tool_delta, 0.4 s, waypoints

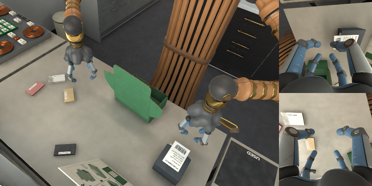R -238 772 740, 0 100 0, 89 0 -45, 104, tips 0 -62 179, 62 0 179, 0 62 179, -62 0 179. L 300 713 386, 0 100 0, 12 0 -99, 50, tips 0 35 179, 34 0 179, 0 -34 178, -34 0 179. Base. Camera 871, 7 78 63, 100 -10 0

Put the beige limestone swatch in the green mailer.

R499500500500500500501t500500500i500500500m500500500r500500500 L500500500500500500501t500501501i500499499m500500500r500500500 B574499502
